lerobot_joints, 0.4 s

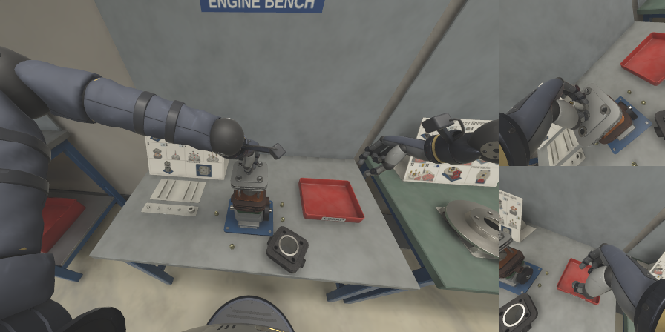R joints 96 85 -86 122 88 -56 47, 480 -290 370, 0 39 -92, 100 0 0, 17, tips 15 24 124, 15 69 125, 7 44 74, -10 40 66, -21 39 59. L joints 117 28 -115 120 64 -62 89, 495 35 319, 2 -1 -100, -97 23 -2, 13, tips 15 -34 124, 24 -60 125, 6 -63 125, -10 -42 56, -22 -42 51. Torso joints 751. Base. Head 5 46. Camera 132 7 704, 69 6 -72, 8 -100 0
{"right_j1.pos": 96.2, "right_j2.pos": 84.7, "right_j3.pos": -86.2, "right_j4.pos": 121.9, "right_j5.pos": 87.6, "right_j6.pos": -56.2, "right_j7.pos": 47.5, "right_grip.pos": 18, "right_thumb_x.pos": 15.2, "right_thumb_y.pos": 24.4, "right_thumb_z.pos": 124.2, "right_index_x.pos": 15.3, "right_index_y.pos": 69.4, "right_index_z.pos": 125.2, "right_middle_x.pos": 6.6, "right_middle_y.pos": 43.9, "right_middle_z.pos": 74.3, "right_ring_x.pos": -10.0, "right_ring_y.pos": 40.1, "right_ring_z.pos": 65.9, "right_little_x.pos": -21.5, "right_little_y.pos": 39.4, "right_little_z.pos": 59.4, "left_j1.pos": 116.5, "left_j2.pos": 27.7, "left_j3.pos": -114.8, "left_j4.pos": 120.0, "left_j5.pos": 63.8, "left_j6.pos": -62.0, "left_j7.pos": 89.3, "left_grip.pos": 13, "left_thumb_x.pos": 15.0, "left_thumb_y.pos": -34.1, "left_thumb_z.pos": 123.6, "left_index_x.pos": 23.9, "left_index_y.pos": -60.4, "left_index_z.pos": 124.5, "left_middle_x.pos": 5.9, "left_middle_y.pos": -63.1, "left_middle_z.pos": 125.1, "left_ring_x.pos": -10.1, "left_ring_y.pos": -42.4, "left_ring_z.pos": 56.0, "left_little_x.pos": -21.9, "left_little_y.pos": -41.7, "left_little_z.pos": 51.3, "t1.pos": 751.2, "forward.pos": 0.0, "left.pos": 0.0, "turn_left.pos": 0.0, "pan.pos": 4.8, "tilt.pos": 45.7}

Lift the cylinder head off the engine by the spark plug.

{"right_j1.pos": 96.2, "right_j2.pos": 84.8, "right_j3.pos": -86.2, "right_j4.pos": 122.1, "right_j5.pos": 87.6, "right_j6.pos": -56.1, "right_j7.pos": 47.5, "right_grip.pos": 18, "right_thumb_x.pos": 14.9, "right_thumb_y.pos": 23.8, "right_thumb_z.pos": 124.0, "right_index_x.pos": 15.0, "right_index_y.pos": 69.5, "right_index_z.pos": 125.2, "right_middle_x.pos": 6.6, "right_middle_y.pos": 43.7, "right_middle_z.pos": 73.8, "right_ring_x.pos": -10.0, "right_ring_y.pos": 40.1, "right_ring_z.pos": 65.8, "right_little_x.pos": -21.4, "right_little_y.pos": 39.0, "right_little_z.pos": 59.5, "left_j1.pos": 117.6, "left_j2.pos": 28.1, "left_j3.pos": -113.9, "left_j4.pos": 120.1, "left_j5.pos": 65.4, "left_j6.pos": -62.5, "left_j7.pos": 88.4, "left_grip.pos": 0, "left_thumb_x.pos": 18.0, "left_thumb_y.pos": -60.6, "left_thumb_z.pos": 112.0, "left_index_x.pos": 21.5, "left_index_y.pos": -48.4, "left_index_z.pos": 120.0, "left_middle_x.pos": 5.5, "left_middle_y.pos": -49.0, "left_middle_z.pos": 118.1, "left_ring_x.pos": -10.6, "left_ring_y.pos": -42.0, "left_ring_z.pos": 56.5, "left_little_x.pos": -21.6, "left_little_y.pos": -41.7, "left_little_z.pos": 51.3, "t1.pos": 751.5, "forward.pos": 0.0, "left.pos": 0.0, "turn_left.pos": 0.0, "pan.pos": 4.8, "tilt.pos": 45.7}
